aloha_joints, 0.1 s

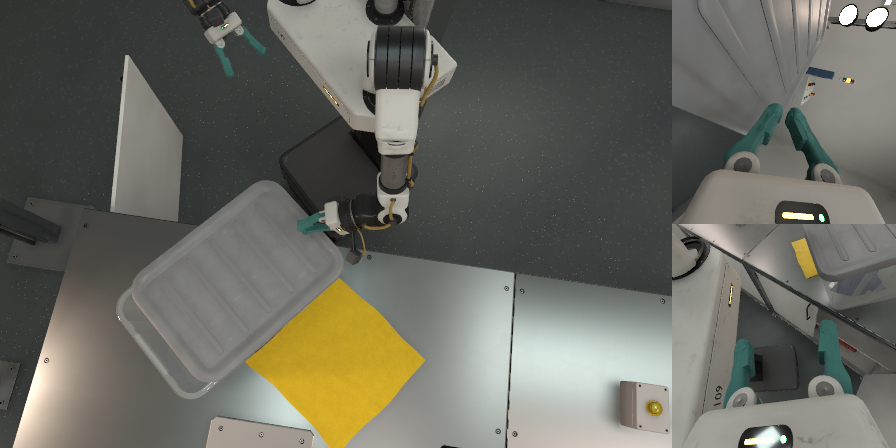R joints 20 -1 10 147 -121 -70 -146, 282 -59 372, -6 83 -56, 100 9 3, 72. L joints 35 25 -15 138 -86 -68 -79, 386 305 311, 79 -43 -44, 30 -35 89, 5. Torso joints 779. Camera 498 538 1296, -17 -20 -97, -80 59 2
[0.617, 0.429, -0.265, 2.407, -1.495, -1.182, -1.376, 0.07, 0.351, -0.017, 0.177, 2.558, -2.106, -1.216, -2.552, 1.00, 0.779]

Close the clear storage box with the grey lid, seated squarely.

[0.477, 0.371, -0.192, 2.411, -1.254, -0.921, -1.365, 0.00, 0.351, -0.018, 0.177, 2.558, -2.106, -1.216, -2.551, 1.00, 0.779]
